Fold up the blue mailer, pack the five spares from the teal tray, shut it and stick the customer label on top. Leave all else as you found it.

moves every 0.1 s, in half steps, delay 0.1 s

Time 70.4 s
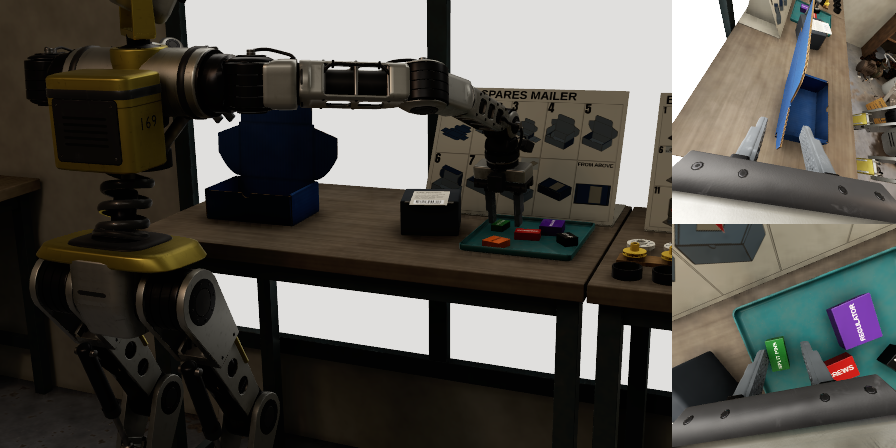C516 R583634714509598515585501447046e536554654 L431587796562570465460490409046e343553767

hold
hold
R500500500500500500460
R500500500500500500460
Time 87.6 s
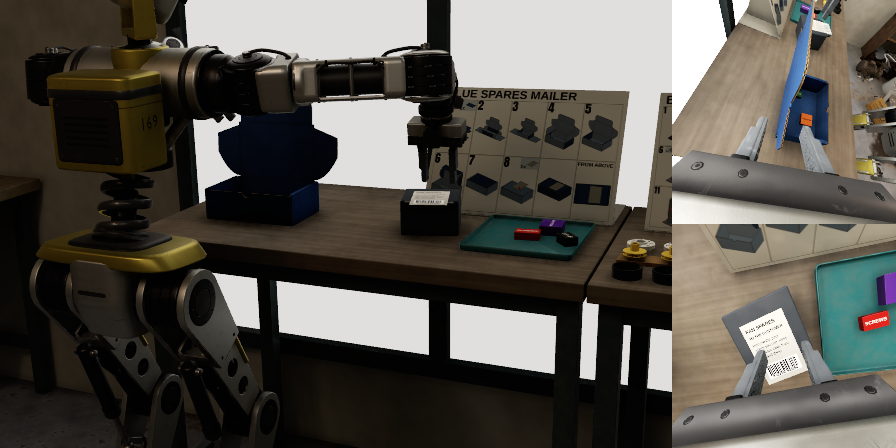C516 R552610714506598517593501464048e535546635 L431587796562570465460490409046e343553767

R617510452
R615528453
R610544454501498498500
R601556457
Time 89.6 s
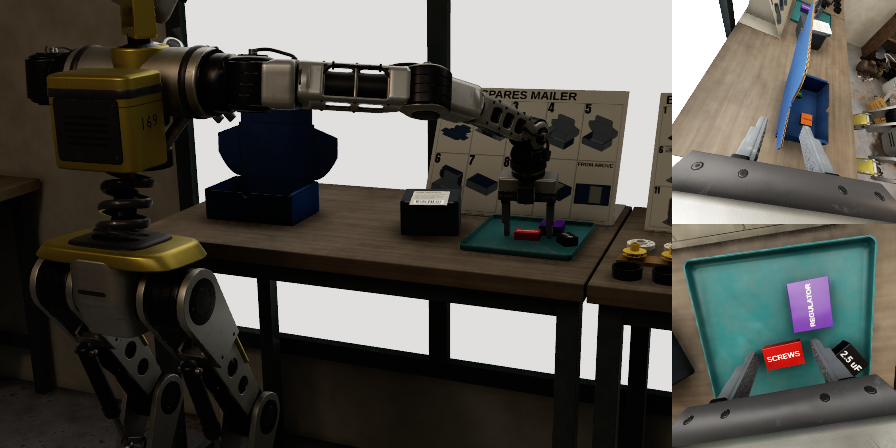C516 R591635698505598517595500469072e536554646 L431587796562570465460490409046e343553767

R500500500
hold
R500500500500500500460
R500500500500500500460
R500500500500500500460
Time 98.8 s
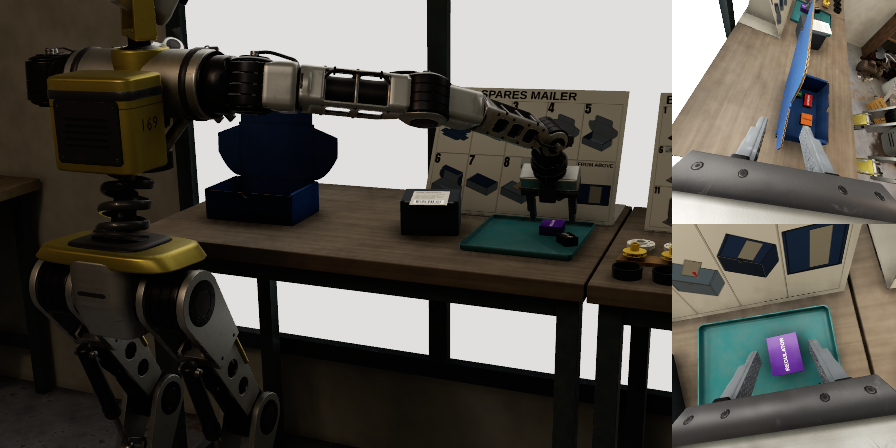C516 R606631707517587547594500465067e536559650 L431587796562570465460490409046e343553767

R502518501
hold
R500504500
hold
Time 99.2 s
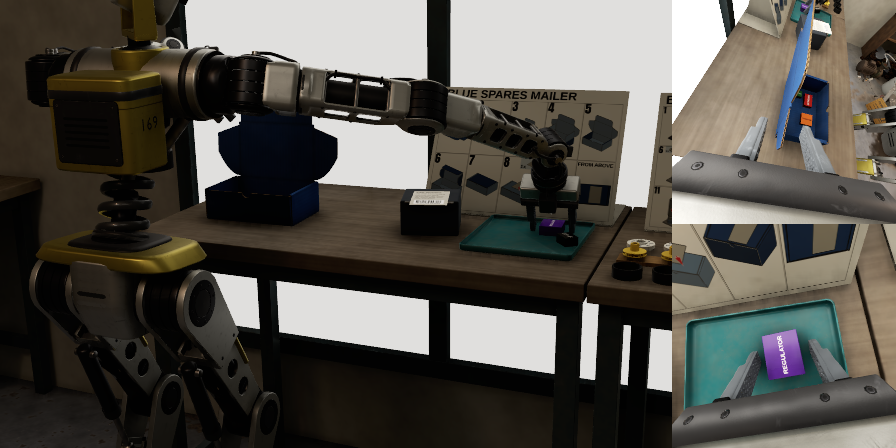C516 R606635707517587547594500465067e535562652 L431587796562570465460490409046e343553767

hold
R500500500500500500460
R500500500500500500460
R501500498500500500460
R501500498500500500490
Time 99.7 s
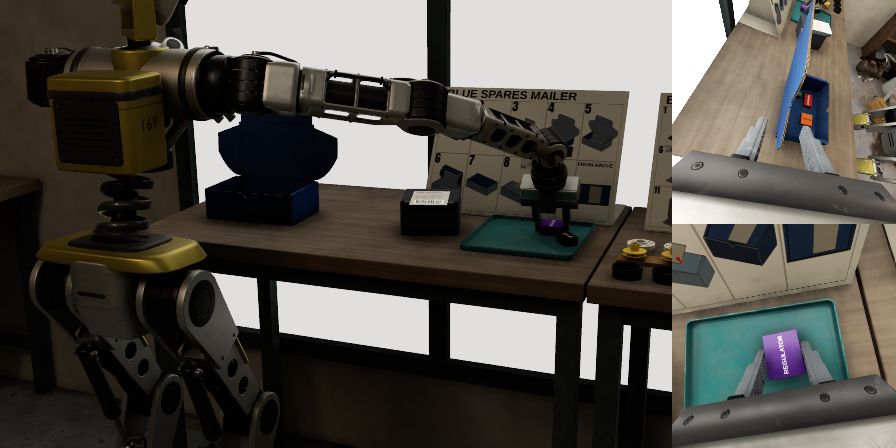C516 R606635707517587547594500465044e535562652 L431587796562570465460490409046e343553767

R501500498500500500490
R500500500500500500490
R500492500
R500480500
R500460500
R500440500
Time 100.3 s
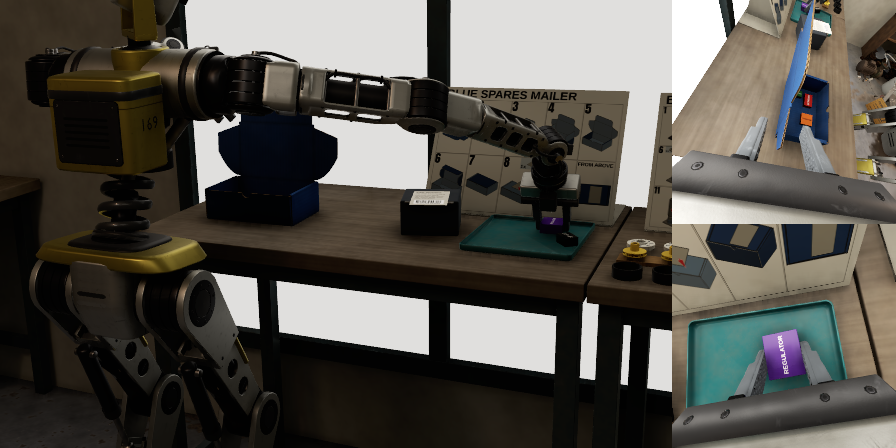C516 R606633707517587547594500465044e535561651 L431587796562570465460490409046e343553767

R500444500
R500470500
hold
R500500500
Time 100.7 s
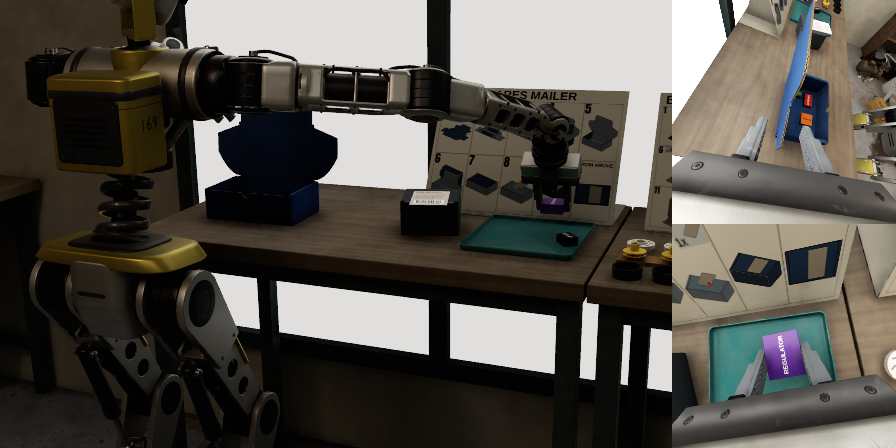C516 R606623707517587547594500465044e536556647 L431587796562570465460490409046e343553767

hold
R484492506
R452478519
R429466527e496466438
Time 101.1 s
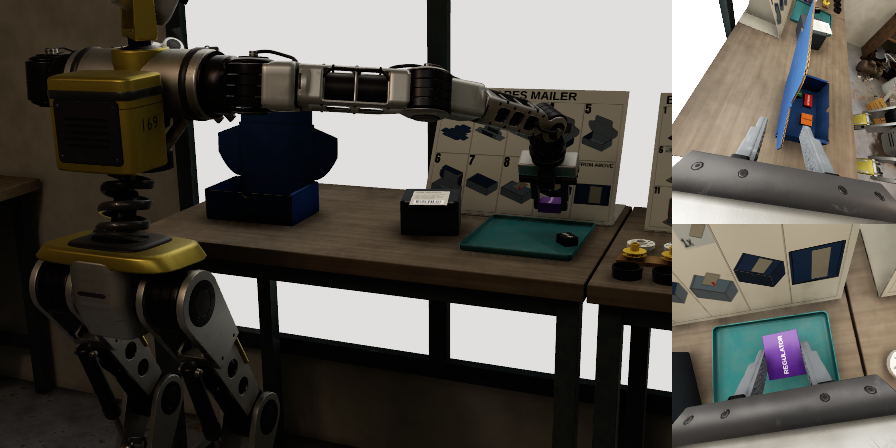C516 R603622708517587547594500465044e536555645 L431587796562570465460490409046e343553767

R414460530e494472438
R400458534e490484443
R388458539499502502500e491494453
R382460544e492496470
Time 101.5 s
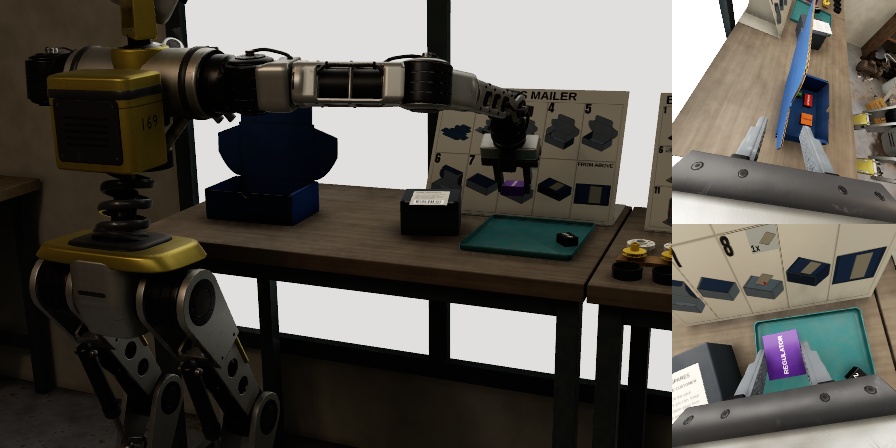C516 R584614715518586547594500465044e535550632 L431587796562570465460490409046e343553767

R380472545e496496486
R377488546e499498502
R377498548500502500500e502496515
R377504546e506496529
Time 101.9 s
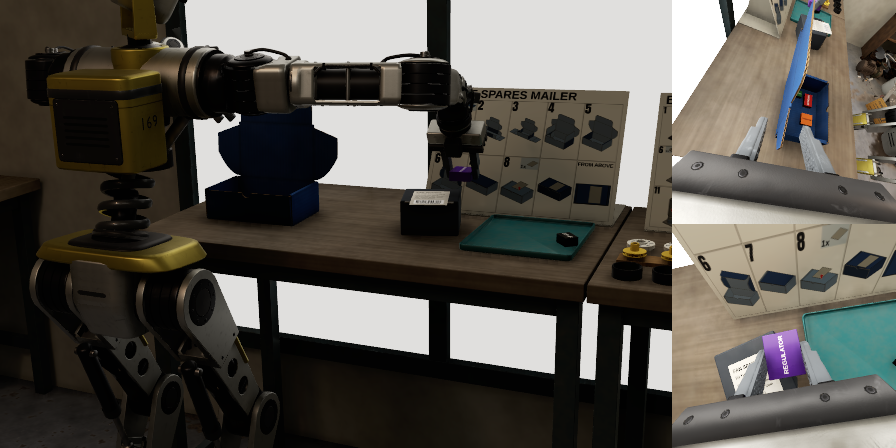C516 R559609724518587546593500464044e534549629 L431587796562570465460490409046e343553767

R378506544e508492542
R376506544501502502500e508488555
R375504546e510488572
R375502548
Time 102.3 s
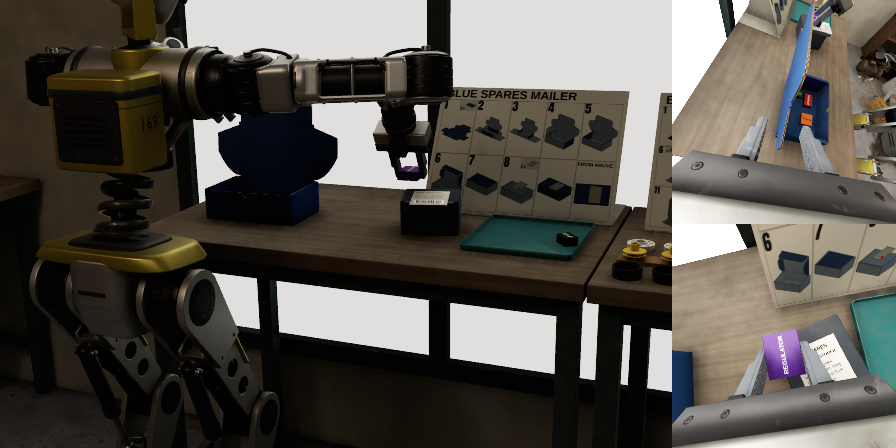C516 R532610734519586547593500462044e535547637 L431587796562570465460490409046e343553767

R375502548499502502500
R375504548
R378504551e482494620
R381506554e471494625
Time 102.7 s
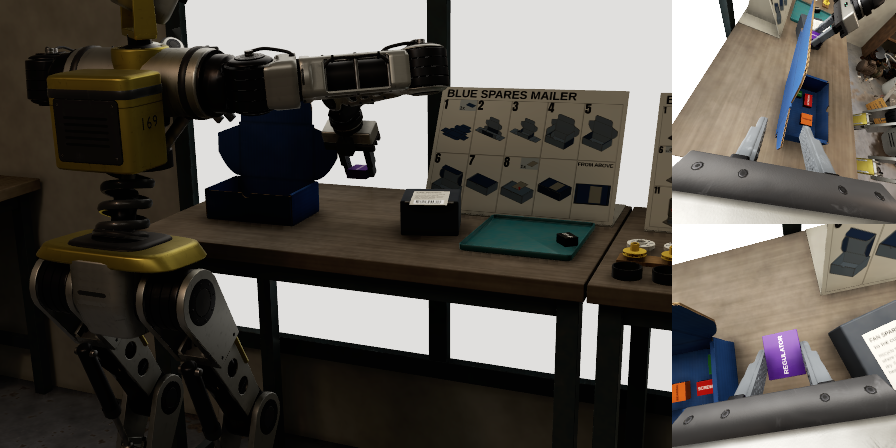C516 R506611744519587546592500461044e536546658 L431587796562570465460490409046e343553767

R384504559e455500628
R385504561e441504626
R387504564e430506619
R387504564e423508608
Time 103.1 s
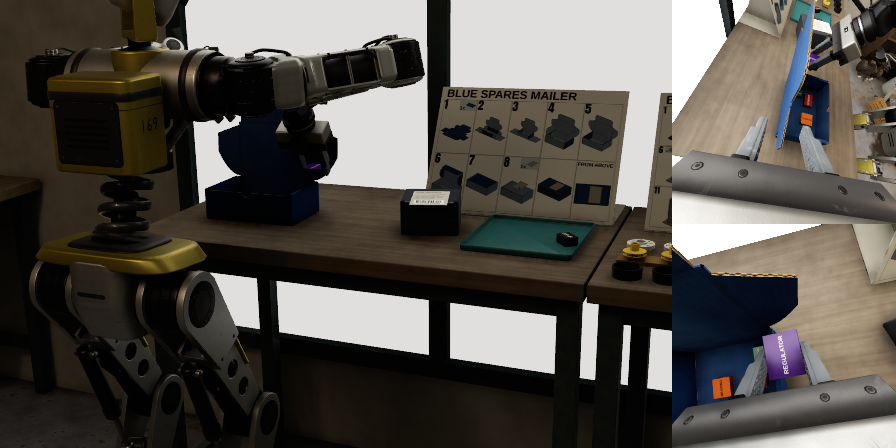C516 R481612757520587546592500461044e527546685 L431587796562570465460490409046e343553767

R394514560e422516593
R409532552e422524579
R435552537502500501500
R468566515
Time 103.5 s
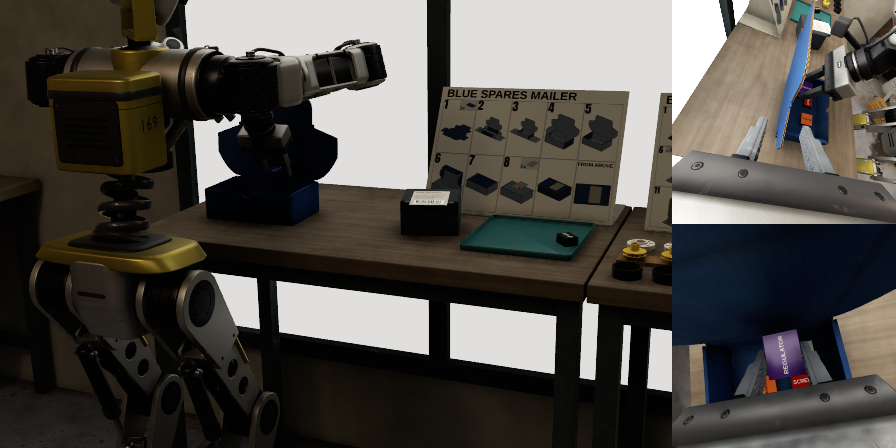C516 R460616769520587546592500461044e510549705 L431587796562570465460490409046e343553767

R493574502
R502570501500500500500
R502558501
R502540501
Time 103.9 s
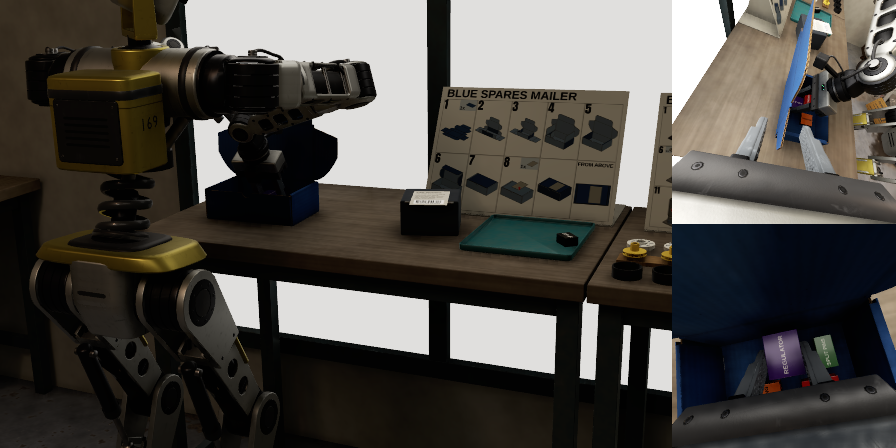C516 R458631770520587546592500461044e505558709 L431587796562570465460490409046e343553767

R502522499e495504503
Re498500501
hold
hold
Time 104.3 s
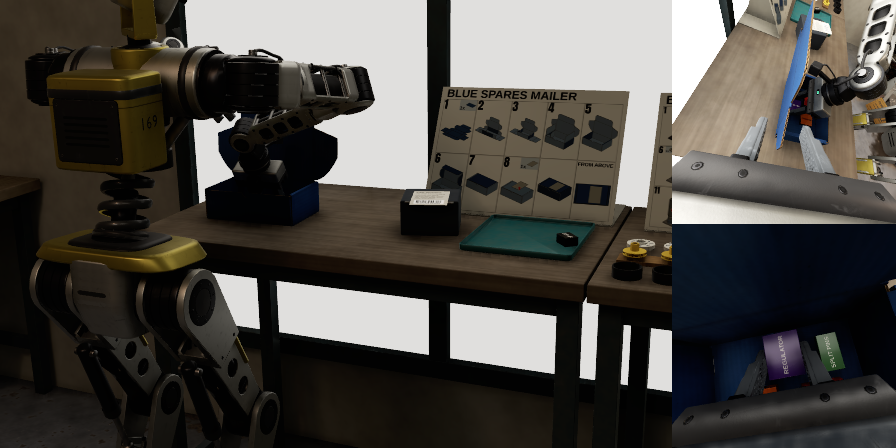C516 R458635770520586546592500461044e504561709 L431587796562570465460490409046e343553767

hold
R500502500500500500514
R500502500500500500509
hold
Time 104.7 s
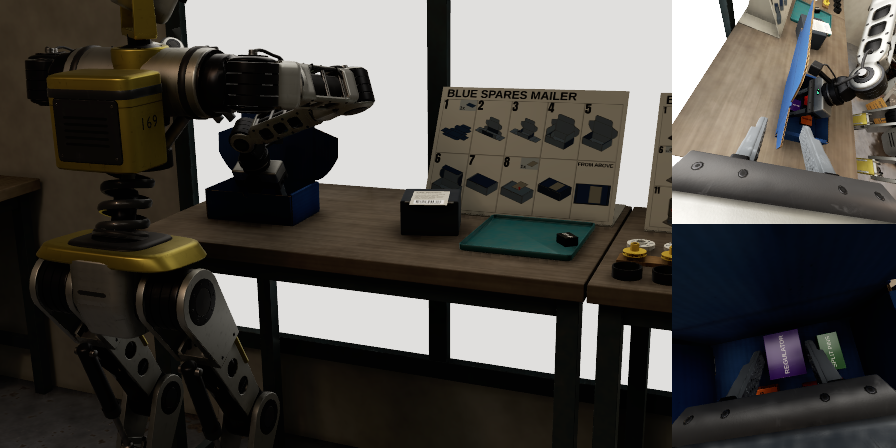C516 R458635770519586546592500461058e504561709 L431587796562570465460490409046e343553767

hold
hold
R502502499500500500505
R500502500500500500515
hold
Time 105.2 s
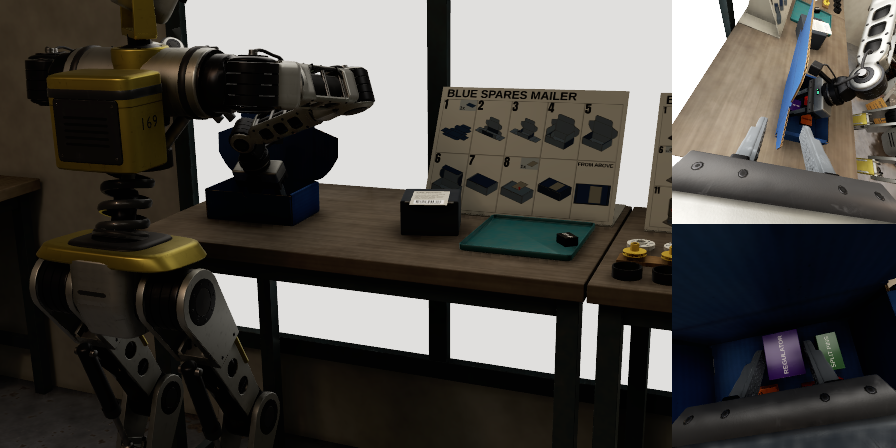C516 R458635770520586546592500461053e504561709 L431587796562570465460490409046e343553767

R500484500500500500492
R499454502
R501418502e513450498
R506392500e516432494
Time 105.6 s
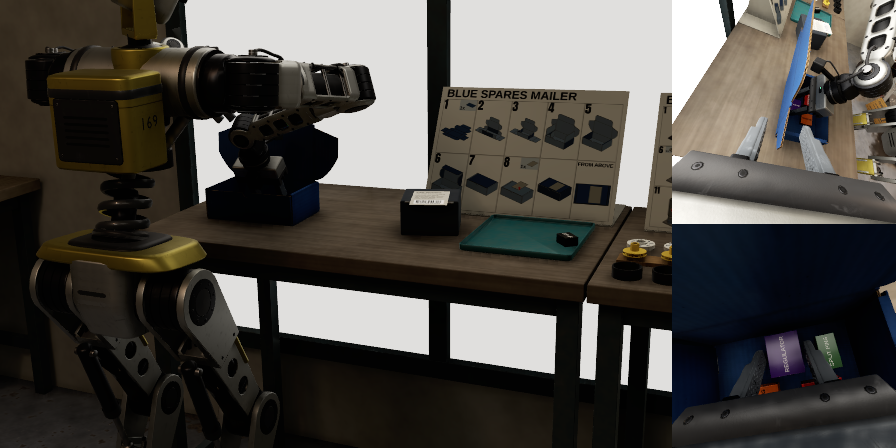C516 R458631770520586546592500461053e505559709 L431587796562570465460490409046e343553767

R529402486498502501500
R568438462498506501500
R600472445499508502500
R611490437500508500500e580486407
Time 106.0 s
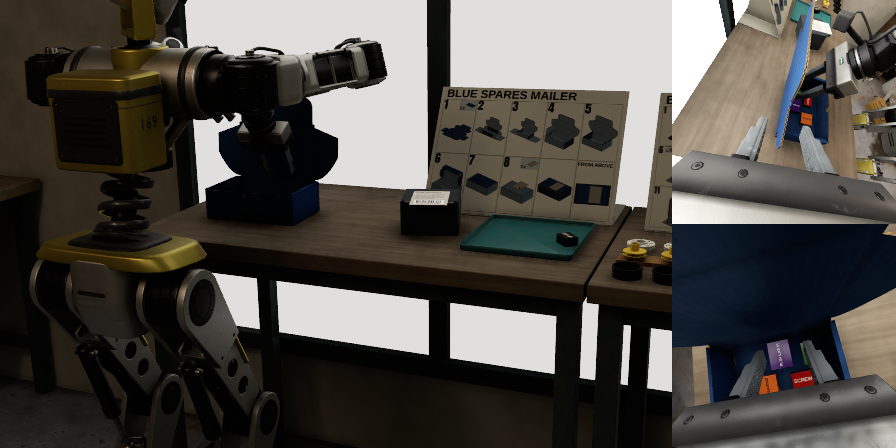C516 R465612766520587545591500459053e513547703 L431587796562570465460490409046e343553767

R611494437498506499500e569486402
R607496438498508501500e564492394
R607498438498510501500e551498394
R606500440498512501500e540498395
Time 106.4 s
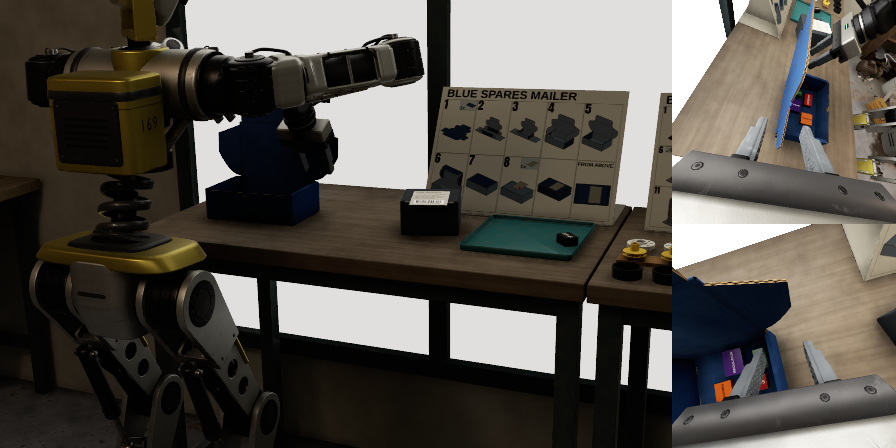C516 R488610753522587544589501454053e528545682 L431587796562570465460490409046e343553767

R606500440498516501500
R610500441497520503500
R612500442497522503500
R612498442497524503500
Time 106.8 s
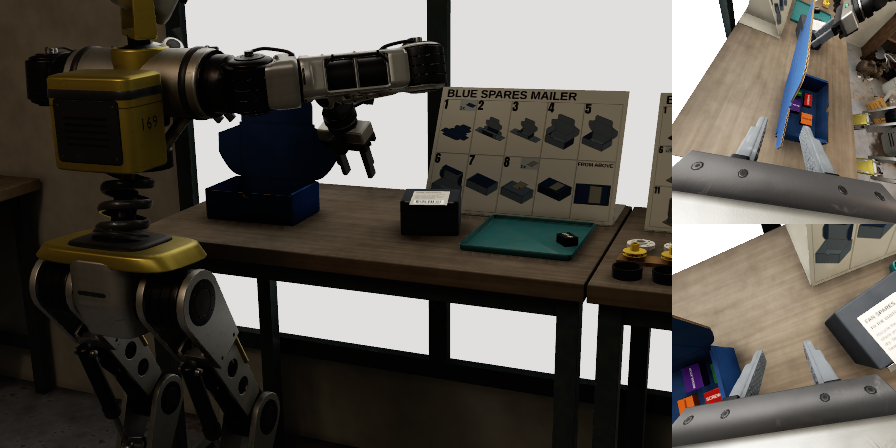C516 R511610740525588540583502445053e536546659 L431587796562570465460490409046e343553767

R610496441497524503500
R609496443497524503500
R609498443498524501500
R610498441498524501500
